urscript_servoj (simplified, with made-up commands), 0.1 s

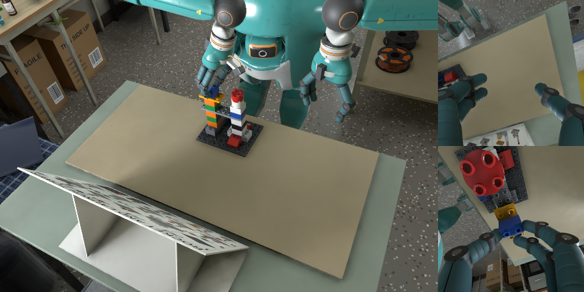R joints 141 45 -87 112 115 -96 116, 382 -54 168, 2 -28 -96, 92 -36 12, 19, tips 0 -19 145, 12 23 147, -12 10 145. L joints 128 90 -75 121 115 -97 -58, 411 248 204, 0 0 -100, 50 87 0, 70, tips 0 44 146, 12 -43 147, -12 -43 147. Torso joints 378. Base. Camera 1056 305 784, -59 -31 -75, -38 92 -8
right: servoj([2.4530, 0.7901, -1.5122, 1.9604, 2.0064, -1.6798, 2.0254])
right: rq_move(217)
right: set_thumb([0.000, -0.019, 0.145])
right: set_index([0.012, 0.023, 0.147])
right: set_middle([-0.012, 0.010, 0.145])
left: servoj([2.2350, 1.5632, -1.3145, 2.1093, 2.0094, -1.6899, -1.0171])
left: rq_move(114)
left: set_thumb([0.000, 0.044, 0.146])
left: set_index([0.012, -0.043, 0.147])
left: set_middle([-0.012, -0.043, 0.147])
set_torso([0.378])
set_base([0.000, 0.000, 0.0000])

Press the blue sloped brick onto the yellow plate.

right: servoj([2.4489, 0.7910, -1.5127, 1.9631, 2.0030, -1.6748, 2.0264])
right: rq_move(246)
right: set_thumb([0.000, -0.012, 0.143])
right: set_index([0.012, 0.012, 0.144])
left: rq_move(113)
set_base([0.000, 0.000, 0.0001])
